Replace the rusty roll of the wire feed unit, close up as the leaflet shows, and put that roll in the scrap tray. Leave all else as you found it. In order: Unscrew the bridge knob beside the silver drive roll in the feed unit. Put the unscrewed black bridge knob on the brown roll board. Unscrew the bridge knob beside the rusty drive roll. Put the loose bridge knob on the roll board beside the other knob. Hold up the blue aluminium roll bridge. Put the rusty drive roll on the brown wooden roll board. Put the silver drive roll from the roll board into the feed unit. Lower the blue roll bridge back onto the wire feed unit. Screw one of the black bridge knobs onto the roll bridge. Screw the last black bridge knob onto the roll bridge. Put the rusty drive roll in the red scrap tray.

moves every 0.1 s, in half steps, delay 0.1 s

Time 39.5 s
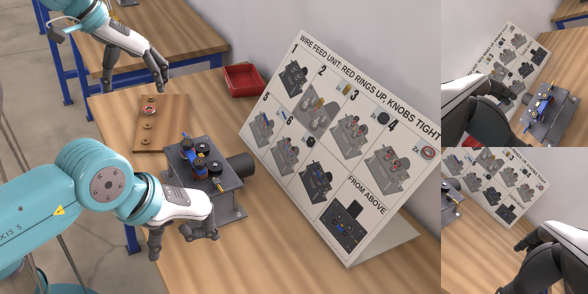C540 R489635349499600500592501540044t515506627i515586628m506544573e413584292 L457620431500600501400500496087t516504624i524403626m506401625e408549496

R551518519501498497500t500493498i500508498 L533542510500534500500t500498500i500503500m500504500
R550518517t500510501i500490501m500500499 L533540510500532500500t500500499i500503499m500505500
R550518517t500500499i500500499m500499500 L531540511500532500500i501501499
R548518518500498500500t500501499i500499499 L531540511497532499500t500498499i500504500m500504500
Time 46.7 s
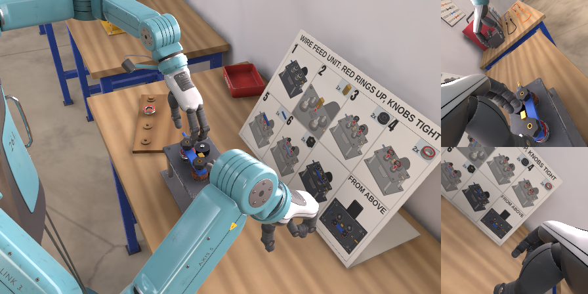C540 R528650363500600500590500544033t515514625i515579626m506544574e461638311 L480652439500600500434500575050t515485624i523421625m506420626e415606509

Re520526502 Le511522507
Re520526502 Le511520507
Re522526503 L500502500e511520507
Re522526503 Le511522507
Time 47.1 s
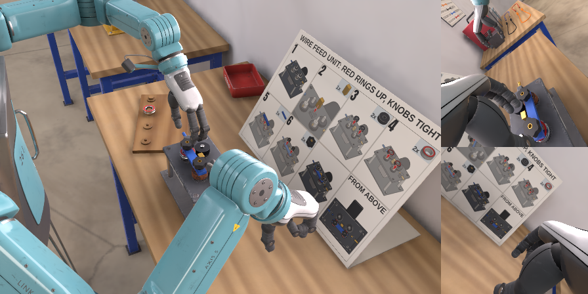C540 R528650363500600500590500544033t515514625i515579626m506544574e465644311 L480652438500600500434500575050t515485624i523421625m506420626e417610510

Re523526505 Le511524507
R500500500e523524505 Le513522506
Re523524505 Le513522506
Re523524507 Le513520506
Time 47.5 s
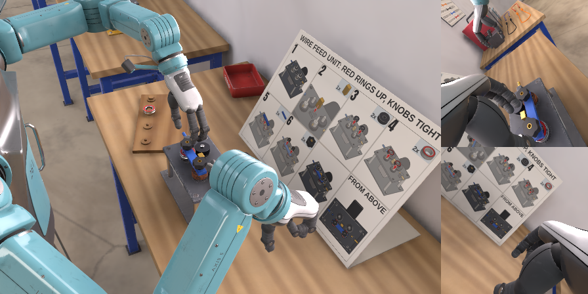C540 R528650363500600500590500544033t515514625i515579626m506544574e470649312 L480652439500600500434500575050t515485624i523421625m506420626e419615512

Re521520506 Le512518504
Re518518504 Le509516503
R500502500e515516506 Le509514503
Re514514504 L500502500e509514501
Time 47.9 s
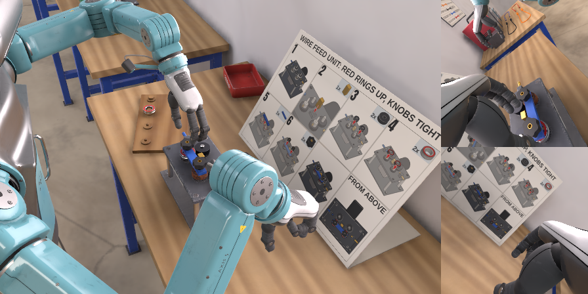C540 R528650363500600500590500544033t515514625i515579626m506544574e474653314 L480652439500600500434500575050t515485624i523421625m506420626e421618513

Re512512504 Le507512502
Re512512504 Le507512502
Re511510503 L500502500e507510502
Le505510503
